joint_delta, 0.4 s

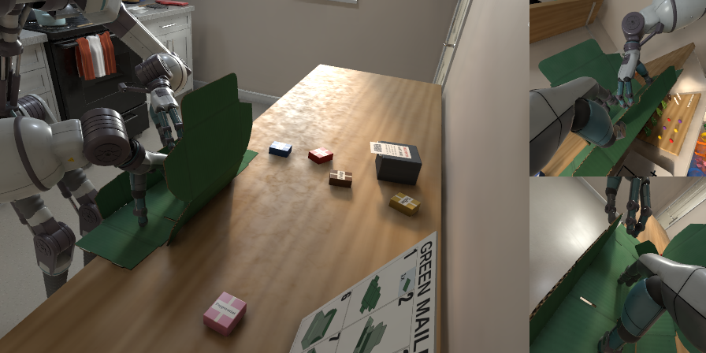R joints 56 52 -42 113 80 -65 -48, 617 -176 872, 18 1 -98, 8 100 2, 115, tips 23 -10 151, 29 121 156, 6 130 155. L joints 38 45 -46 140 12 -52 34, 512 8 922, 36 -29 -89, -69 55 -46, 49, tips 29 -56 148, 33 -127 155, 3 -125 159. Torso joints 478. Base. Camera 1086 -780 1416, -29 80 -52, 92 38 7

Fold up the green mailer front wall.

R497499498495501502492496t503502501i503494501m500500500 L512449513482462427521521t483522504i500498499m500500500 B500500500
